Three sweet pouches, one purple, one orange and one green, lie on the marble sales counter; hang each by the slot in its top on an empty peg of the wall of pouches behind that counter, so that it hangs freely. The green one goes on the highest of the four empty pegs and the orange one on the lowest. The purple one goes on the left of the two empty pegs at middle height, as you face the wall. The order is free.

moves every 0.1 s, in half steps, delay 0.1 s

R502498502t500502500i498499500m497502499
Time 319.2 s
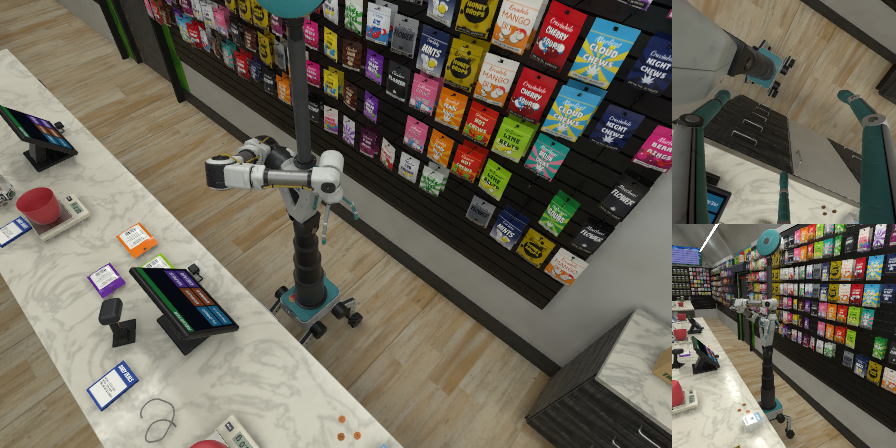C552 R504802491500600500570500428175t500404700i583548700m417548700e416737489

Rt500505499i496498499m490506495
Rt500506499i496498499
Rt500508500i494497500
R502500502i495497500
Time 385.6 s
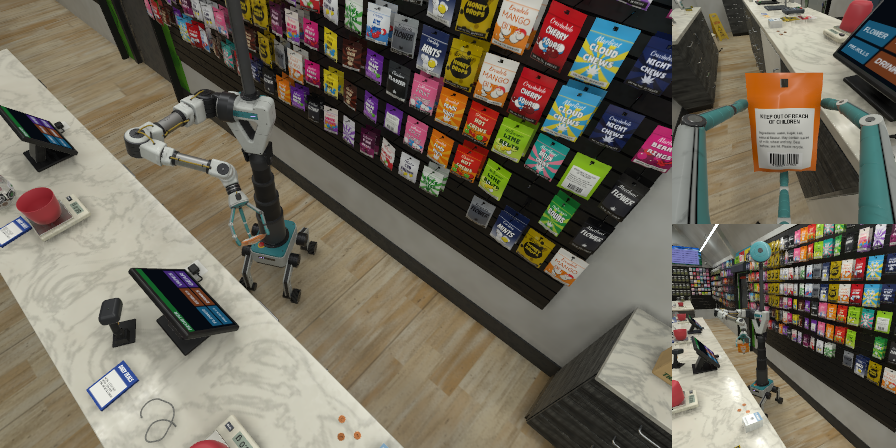C552 R422845502539555426410542485140t500432702i561534702m420546701e312773567

hold
R502500500
hold
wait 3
B503502505
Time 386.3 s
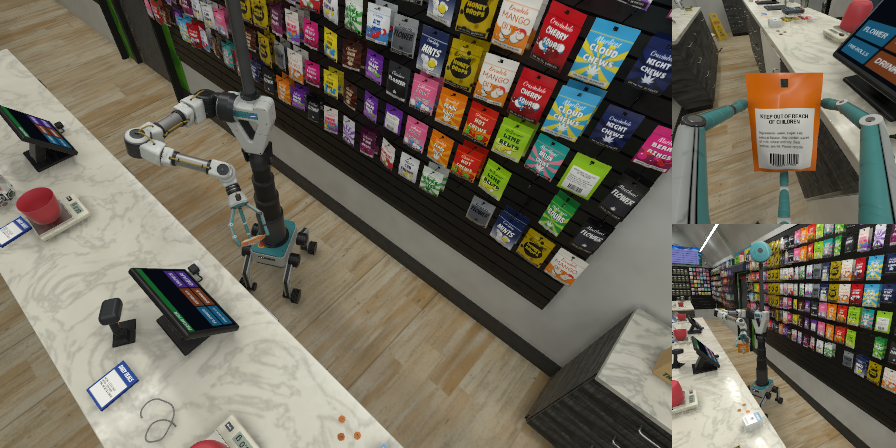C552 R422845502539555426410542485140t500432702i561534702m420546701e312773567

B508506513
B513511523
B518515533
B524520543
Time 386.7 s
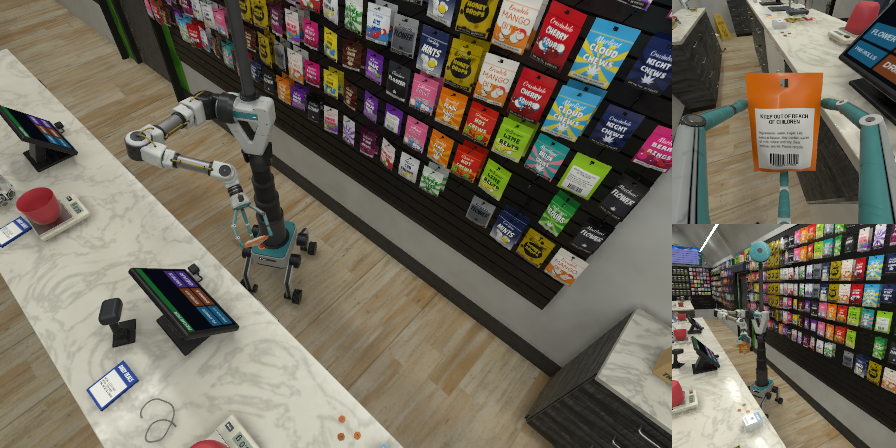C552 R430845499542555428411542480140t500432702i561534702m420546701e320773555

B529524551
B533527559
B536530566
B539534573
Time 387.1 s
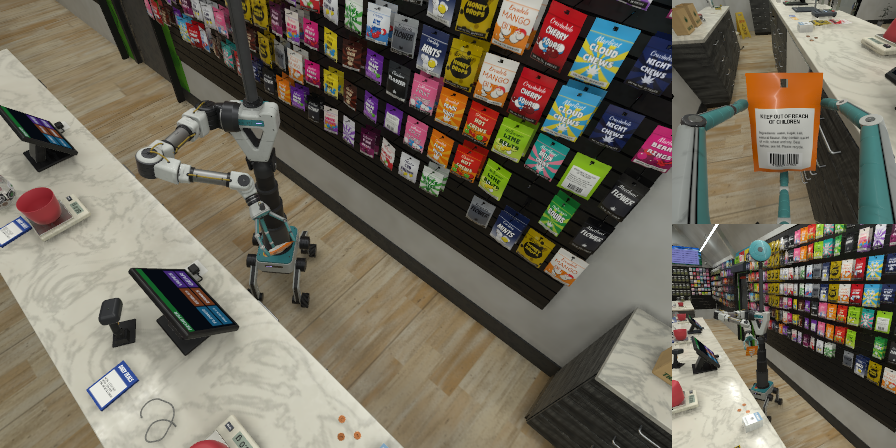C552 R460845489552556435415542467140t500432702i561534702m420546701e344773527

B542536577
B544538581
B545540584
B546541586
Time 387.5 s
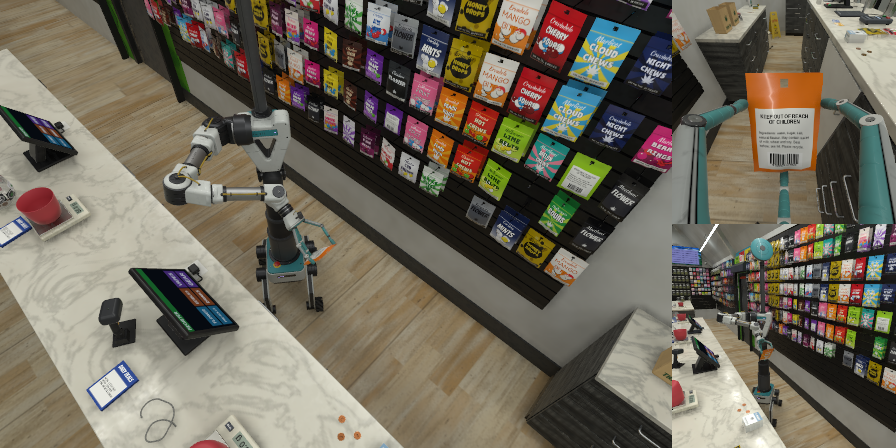C552 R504845484565556449425542449140t500432702i561534702m420546701e384773494

B546541586
B545540585
B544539583
B543537579
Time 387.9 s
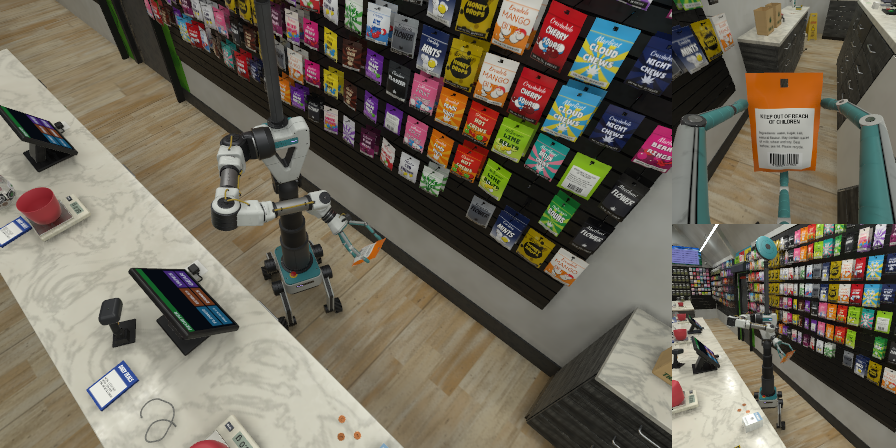C552 R553845491576556466439542432140t500432702i561534702m420546701e433773471

B541535575
B537532569
B534529563
B530526555
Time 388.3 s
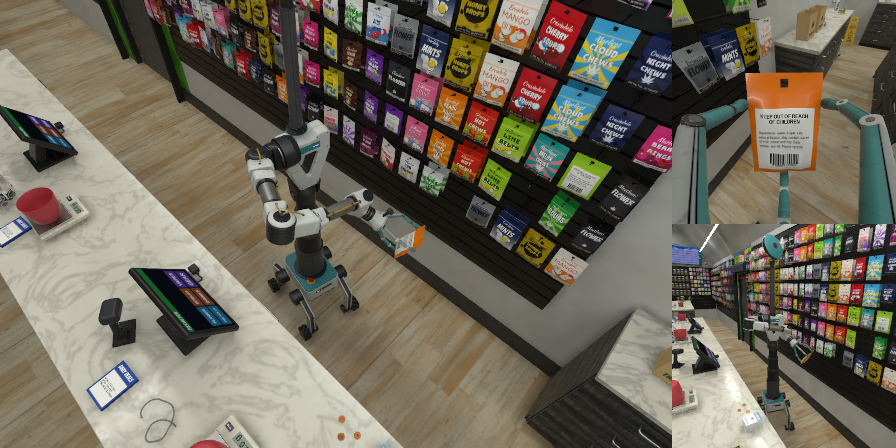C552 R593845505581556483455542421140t500432702i561534702m420546701e477773461

B526522547
B520517537
B515512528
B510508518
